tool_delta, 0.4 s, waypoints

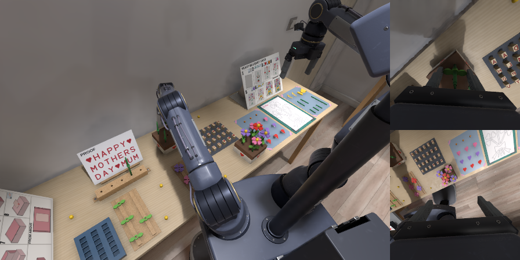R 419 402 710, 0 100 0, 95 0 30, 110. L -114 803 816, 0 100 0, 99 0 -10, 58. Base. Camera 924, 3 73 69, 100 -4 0

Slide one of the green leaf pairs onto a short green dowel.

R500500500500500500500 L500500505500500500496 B500500500
